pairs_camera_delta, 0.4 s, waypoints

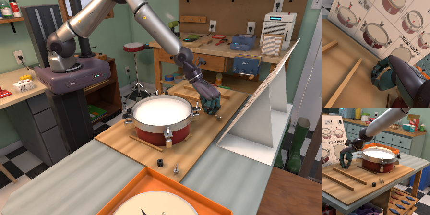R 194 12 852, 5 87 50, 80 26 -53, 9, tips 15 34 124, 24 58 125, 6 57 125, -10 40 63, -21 39 57. Base. Camera 469, -5 -86 -50

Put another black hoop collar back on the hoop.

position x=-4 y=-66 z=-39 rotation rx=+0.0 ry=+0.2 rz=+0.0 grip=-9 thumb thumb_x=+2 thumb_y=+13 thumb_z=-4 index index_x=-2 index_y=-7 index_z=-2 middle middle_x=+0 middle_y=-5 middle_z=-2 ring ring_x=+0 ring_y=+0 ring_z=-5 little little_x=+0 little_y=+1 little_z=-4 | base forward=+0 left=+0 turn_left=+0.0
